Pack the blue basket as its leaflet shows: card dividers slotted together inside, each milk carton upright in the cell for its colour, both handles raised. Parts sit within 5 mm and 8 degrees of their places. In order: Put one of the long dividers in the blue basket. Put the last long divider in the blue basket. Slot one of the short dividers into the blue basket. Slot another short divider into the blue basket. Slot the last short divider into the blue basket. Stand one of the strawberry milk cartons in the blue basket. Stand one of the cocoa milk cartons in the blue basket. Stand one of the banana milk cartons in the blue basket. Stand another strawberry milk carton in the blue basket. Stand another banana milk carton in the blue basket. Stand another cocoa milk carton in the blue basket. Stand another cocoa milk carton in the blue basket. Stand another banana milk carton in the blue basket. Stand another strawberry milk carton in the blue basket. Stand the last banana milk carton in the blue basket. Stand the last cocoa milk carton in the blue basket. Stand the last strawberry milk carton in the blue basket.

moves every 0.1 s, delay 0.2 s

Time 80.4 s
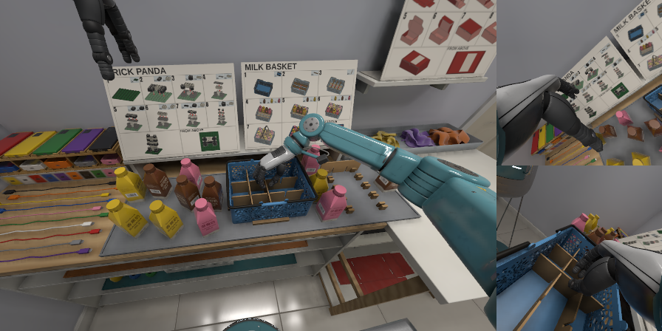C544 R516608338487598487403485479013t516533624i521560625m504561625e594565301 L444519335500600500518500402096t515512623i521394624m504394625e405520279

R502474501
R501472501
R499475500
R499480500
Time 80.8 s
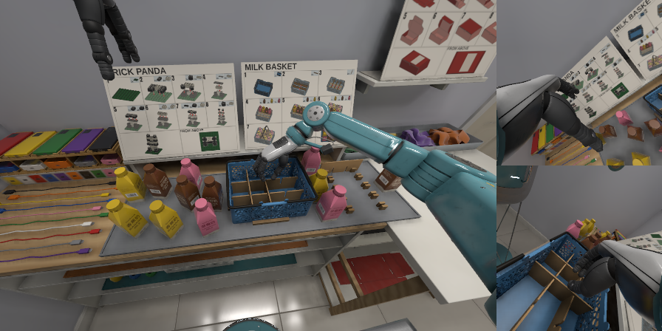C544 R517598339487598488403485479018t515530624i521563625m504563625e594562302 L444519335500600500518500402096t515512623i521394624m504394625e405520279

R500486499
R500493499
R500498500
hold
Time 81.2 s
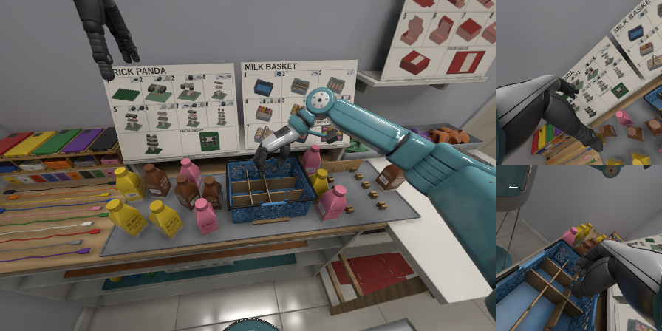C544 R517590339487598488403485479018t515530624i521563625m504564625e594558303 L444519335500600500518500402096t515512623i521394624m504394625e405520279

hold
R501491499e502492501
R503481499
R505472500
R506468501500501500500
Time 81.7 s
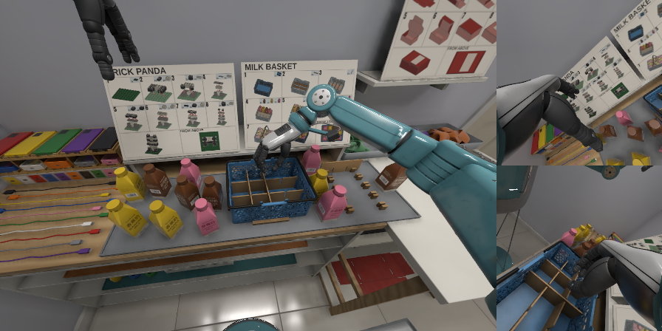C544 R517588339487598487403485479018t515530624i521563625m504564625e594557303 L444519335500600500518500402096t515512623i521394624m504394625e405520279

R511471503500505499500
R516478506500510499500
R523489508500514499500
R527498510501517499500
